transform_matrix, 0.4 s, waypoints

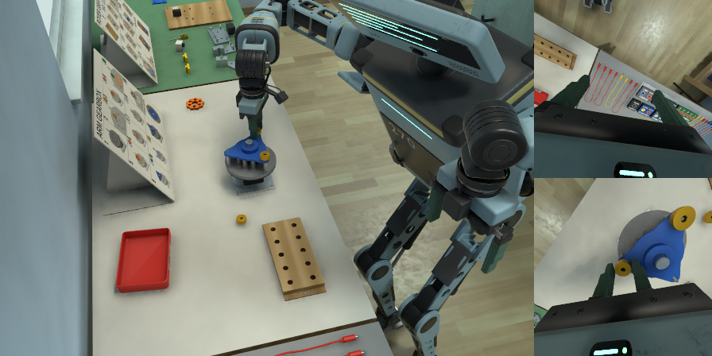R 359 -351 954, -1 1 -100, 72 69 0, 30. L 366 361 1221, 0 0 -100, 0 100 0, 110. Base. Camera 885 712 1894, -33 -64 -69, -87 49 -4
right matrix: -0.692 0.722 -0.011 0.359 0.722 0.692 0.006 -0.351 0.012 -0.004 -1.000 0.954; gripper: 0.030
left matrix: -1.000 -0.001 0.001 0.366 -0.001 1.000 -0.001 0.361 -0.001 -0.001 -1.000 1.221; gripper: 0.110
base: 0.000 0.000 0.000

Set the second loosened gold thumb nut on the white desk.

right matrix: -0.692 0.721 -0.010 0.359 0.721 0.692 0.005 -0.352 0.010 -0.004 -1.000 0.954; gripper: 0.000
left matrix: -1.000 -0.001 0.001 0.366 -0.001 1.000 -0.002 0.361 -0.001 -0.002 -1.000 1.221
